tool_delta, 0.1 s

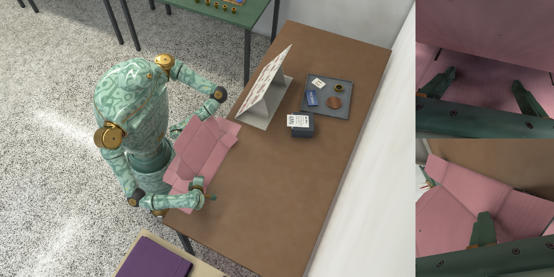R -160 1656 776, 7 59 80, -15 80 -58, 0. L -132 1697 923, 70 61 -38, -48 0 -88, 100. Base. Camera 1715, -6 85 52, 100 7 0

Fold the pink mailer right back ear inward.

R507502494513503513500 L488497508501495500500 B500500500
